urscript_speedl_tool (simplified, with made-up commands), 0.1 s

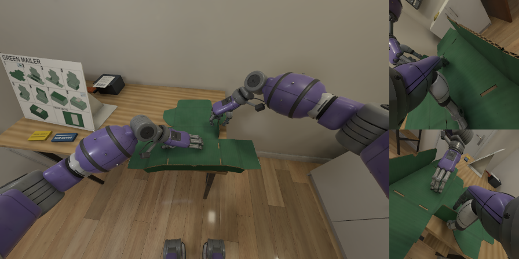R 110 446 382, 0 100 0, -100 0 0, 20, tips 15 24 124, 15 74 125, 7 44 74, -10 40 66. L -54 509 293, 1 97 26, -100 2 -1, 96, tips 15 37 105, 21 -130 107, 4 -130 108, -13 -131 104. Base. Head 0 52. Camera 1306, 0 79 62, 100 0 0

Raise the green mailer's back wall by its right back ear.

right: speedl(in_tool([0.000, 0.000, 0.000, 0.00, 0.00, 0.00]), a=5)
right: rq_move(210)
right: set_thumb([0.000, 0.000, 0.000])
right: set_index([0.000, 0.000, 0.000])
right: set_middle([0.000, 0.000, 0.000])
right: set_ring([0.000, 0.000, 0.000])
left: speedl(in_tool([0.000, 0.000, 0.000, 0.00, 0.00, 0.00]), a=5)
left: rq_move(0)
left: set_thumb([0.000, 0.000, 0.000])
left: set_index([0.000, 0.000, 0.000])
left: set_middle([0.000, 0.000, 0.000])
left: set_ring([0.000, 0.000, 0.000])
set_base([0.000, 0.000, 0.00])
set_head([0.00, 0.00])
